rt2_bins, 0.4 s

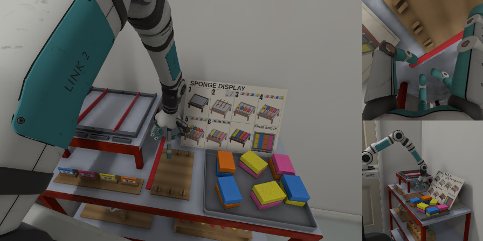R 617 44 60, -2 12 -99, -15 98 12, 39, tips 0 -30 133, 111 -36 131, 16 22 133, -15 21 133, -113 -37 129. Base. Camera 99 -156 596, 76 20 -62, 29 -96 5

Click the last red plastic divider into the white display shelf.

0 127 136 110 133 129 128 200 128 125 128 127 128 129 127 128 128 128 127 128 128 128 128 128 128 128
